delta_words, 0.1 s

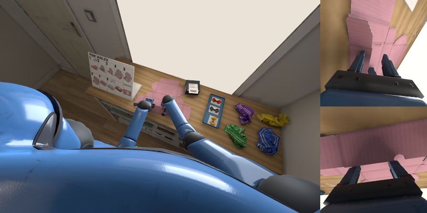R 69 864 464, 8 94 32, -97 0 23, 80. L -70 827 465, 14 82 55, 20 -57 80, 50. Camera 883, 0 88 47, 100 0 0

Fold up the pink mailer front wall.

R right 1 down 5 near 1 tipaway 0 L left 3 up 6 near 9 tipaway 0
